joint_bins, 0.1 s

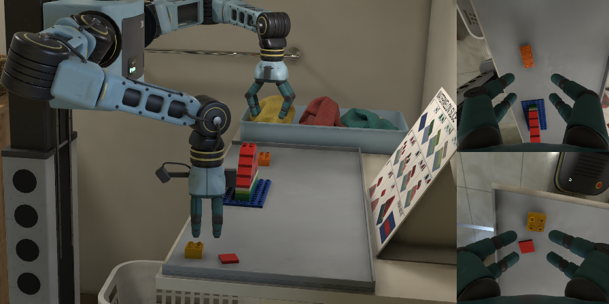R joints 55 93 -74 123 80 -72 -68, 351 -385 54, 1 0 -100, -17 99 0, 41, tips 19 -28 112, 19 29 113, -19 28 113, -19 -29 113. L joints 106 66 -106 120 -85 85 44, 411 248 156, 0 0 -100, 99 -17 0, 55, tips 19 35 131, 19 -36 131, -19 -35 131, -19 36 131. Torso joints 681. Base. Camera 552 -1675 559, -12 96 -26, 99 13 3

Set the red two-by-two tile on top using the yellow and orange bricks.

127 133 127 132 130 129 132 92 128 128 128 128 128 128 128 128 128 128 128 128 128 128 128 128 128 128 128 126 128 128 128 128 128 128 128 128 128 128 128 128 128 128 128 128
